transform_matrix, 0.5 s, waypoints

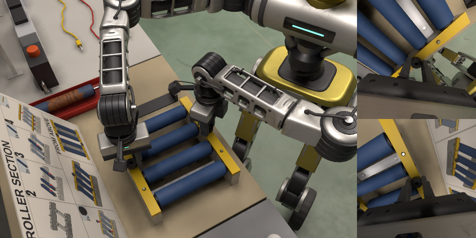R 521 -240 91, 1 0 -100, 76 -65 0, 27. L 328 -135 91, 0 0 -100, -100 -9 0, 26. Camera 803 134 842, -48 -37 -79, -55 83 -5
right matrix: 0.646 0.763 0.006 0.521 0.763 -0.646 0.004 -0.240 0.007 0.002 -1.000 0.091; gripper: 0.027
left matrix: 0.088 -0.996 0.004 0.328 -0.996 -0.088 -0.002 -0.135 0.003 -0.004 -1.000 0.091; gripper: 0.026

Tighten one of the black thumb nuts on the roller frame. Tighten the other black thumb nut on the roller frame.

right matrix: 0.948 -0.318 0.003 0.520 -0.318 -0.948 0.003 -0.242 0.002 -0.004 -1.000 0.090; gripper: 0.017
left matrix: -0.887 -0.461 0.002 0.327 -0.461 0.887 -0.001 -0.135 -0.001 -0.002 -1.000 0.091; gripper: 0.019
